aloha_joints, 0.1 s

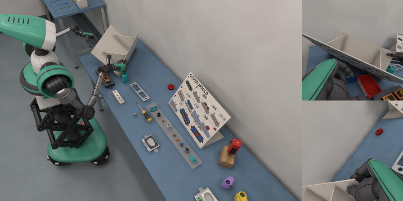R joints 19 12 -35 115 -16 -56 127, 562 2 162, 63 74 -24, 69 -68 -25, 0, tips 15 39 124, 20 51 125, 3 52 125, -12 52 121, -28 51 110. L joints -14 55 25 109 110 -60 5, 433 307 163, -4 -79 -61, -99 9 -6, 30, tips 15 -16 124, 15 -78 126, 6 -43 74, -10 -40 66, -21 -39 60. Torso joints 254. Base. Camera 63 -1198 1237, 34 54 -77, 85 -52 1
[-0.250, 0.965, 0.443, 1.909, 1.916, -1.041, 0.084, 0.31, 0.015, -0.016, 0.124, 0.015, -0.078, 0.126, 0.006, -0.043, 0.074, -0.010, -0.040, 0.066, -0.021, -0.039, 0.060, 0.331, 0.218, -0.608, 2.010, -0.286, -0.978, 2.215, 0.00, 0.015, 0.039, 0.124, 0.020, 0.051, 0.125, 0.003, 0.052, 0.125, -0.012, 0.052, 0.121, -0.028, 0.051, 0.110, 0.254, 0.000, 0.000, 0.000]

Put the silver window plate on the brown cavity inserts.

[-0.286, 0.925, 0.558, 1.936, 1.924, -1.095, -0.005, 0.31, 0.015, -0.016, 0.124, 0.015, -0.078, 0.126, 0.006, -0.043, 0.074, -0.010, -0.040, 0.066, -0.021, -0.039, 0.059, 0.331, 0.214, -0.607, 2.009, -0.285, -0.983, 2.217, 0.00, 0.018, 0.068, 0.110, 0.020, 0.036, 0.118, 0.005, 0.044, 0.121, -0.012, 0.050, 0.120, -0.027, 0.048, 0.109, 0.254, 0.000, 0.000, 0.000]
